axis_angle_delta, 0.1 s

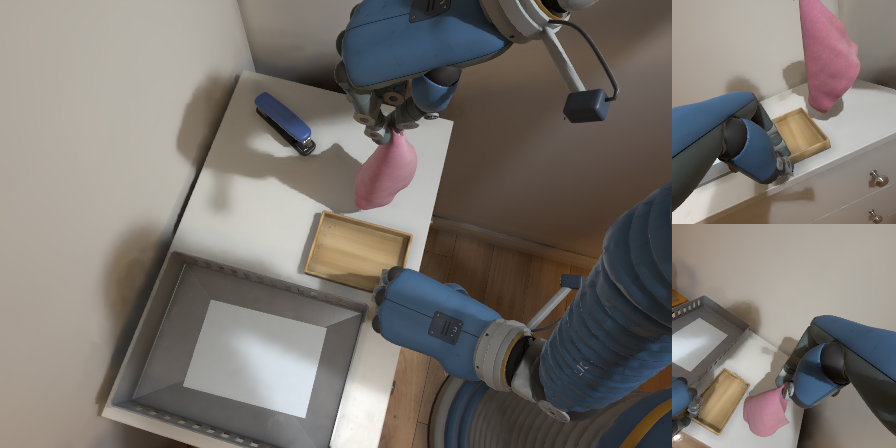R 700 216 297, -2 0 -100, 66 75 -1, 0, tips 12 65 196, 32 79 199, 11 72 101, -19 69 90. L 538 251 31, 32 -4 -95, -72 -67 -21, 0, tips 27 -62 198, 30 -88 200, 11 -72 102, -19 -69 90. Camera 469 417 817, 27 -15 -95, -49 -87 0

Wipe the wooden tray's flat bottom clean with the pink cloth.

right position: -2.3 4.3 0.0; rotation: 0.20 0.00 -0.98 3.1; thumb: 1.6 1.9 -0.5; index: 0.3 -1.9 -0.8; middle: 0.0 0.0 0.0; ring: 0.0 0.0 0.0
left position: 0.0 0.0 0.0; rotation: 0.65 -0.46 -0.60 0.1; thumb: -0.2 -0.7 -0.2; index: 0.1 0.8 -0.2; middle: 0.0 0.0 0.0; ring: 0.0 0.0 0.0
